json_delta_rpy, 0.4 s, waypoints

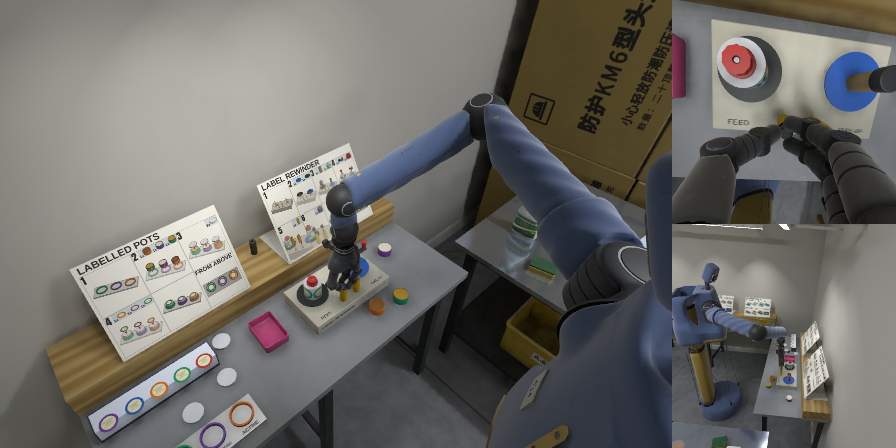R 672 -432 135, 5 -9 -99, -32 -95 7, 1, tips 0 -15 176, 15 9 177, -15 10 177. Base. Camera 279 354 1155, 35 -67 -66, -88 -47 0

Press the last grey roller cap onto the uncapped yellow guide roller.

{"arm": {"position": {"x": -1.1, "y": -0.3, "z": 7.4}, "rotation": {"roll": 0.1, "pitch": 0.1, "yaw": 0.0}, "grip": 0.00, "thumb": {"thumb_x": 0.0, "thumb_y": 4.5, "thumb_z": -1.7}, "index": {"index_x": 0.0, "index_y": -2.9, "index_z": -0.9}, "middle": {"middle_x": 0.0, "middle_y": -3.8, "middle_z": -1.8}}}
